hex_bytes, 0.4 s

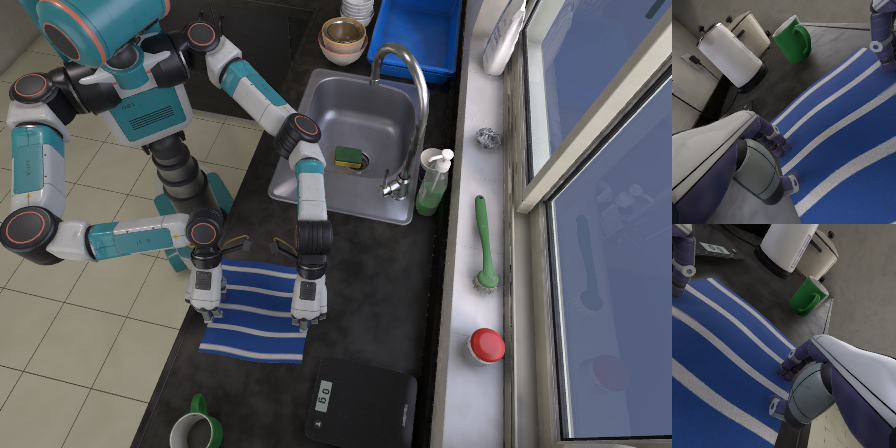R -245 906 292, 0 100 0, -10 0 -99, 29, tips 15 26 121, 24 70 123, 7 70 122, -9 32 78, -18 32 71. L -47 906 273, 0 100 0, 9 0 100, 30, tips 15 -25 122, 23 -70 123, 6 -69 123, -8 -31 78, -18 -32 70. Camera 1721, 3 87 50, 100 -3 0

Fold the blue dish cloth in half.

8078017F5800800800D5280E87F7E27F97C47EF7FA7B87EE8017F87D380F7EE7CD800800800800800800ABB8008008008008008008057F180E800800800800800800
